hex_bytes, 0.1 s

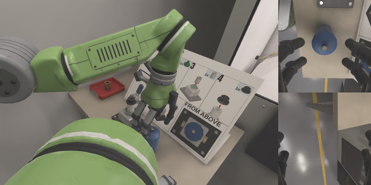R 47 340 90, 27 94 21, 73 -34 59, 126, tips 18 -74 147, 18 74 147, -18 74 147, -18 -74 147. L 70 337 324, 0 100 0, 74 0 67, 64, tips 19 40 147, 18 -40 146, -18 -39 146, -18 39 147. Base. Camera 1338, 5 58 81, 100 -8 0

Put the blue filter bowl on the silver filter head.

8008008008008008000008008008008008008008008008008008008007FE8018498008008008D48007DD7FA80083B7FA80083B7FA8007C57FA800800800
